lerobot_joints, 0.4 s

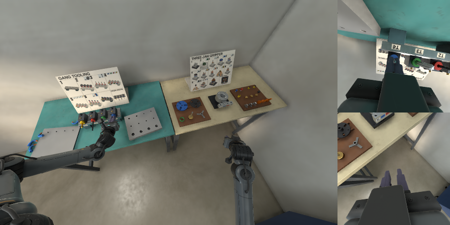R joints -3 12 -3 112 -2 -71 10, 529 -294 983, 60 -11 -79, -4 -99 11, 20. L joints 18 69 -74 101 48 -48 -107, 480 500 957, 79 45 -41, -49 87 0, 5. Torso joints 559. Base. Head 15 60. Camera 224 17 1675, 49 13 -86, 26 -97 0
{"right_j1.pos": -2.9, "right_j2.pos": 11.7, "right_j3.pos": -3.2, "right_j4.pos": 111.7, "right_j5.pos": -1.7, "right_j6.pos": -71.4, "right_j7.pos": 9.5, "right_grip.pos": 22, "left_j1.pos": 17.9, "left_j2.pos": 68.6, "left_j3.pos": -74.4, "left_j4.pos": 101.2, "left_j5.pos": 47.9, "left_j6.pos": -48.4, "left_j7.pos": -107.4, "left_grip.pos": 5, "t1.pos": 558.6, "forward.pos": 0.0, "left.pos": 0.0, "turn_left.pos": 0.0, "pan.pos": 14.9, "tilt.pos": 59.5}

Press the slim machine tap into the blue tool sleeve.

{"right_j1.pos": -2.5, "right_j2.pos": 11.7, "right_j3.pos": -3.1, "right_j4.pos": 111.5, "right_j5.pos": -1.7, "right_j6.pos": -71.4, "right_j7.pos": 9.5, "right_grip.pos": 22, "left_j1.pos": 18.0, "left_j2.pos": 68.2, "left_j3.pos": -74.3, "left_j4.pos": 100.3, "left_j5.pos": 47.5, "left_j6.pos": -46.9, "left_j7.pos": -107.1, "left_grip.pos": 0, "t1.pos": 558.5, "forward.pos": 0.1, "left.pos": 0.0, "turn_left.pos": 0.0, "pan.pos": 14.9, "tilt.pos": 59.5}
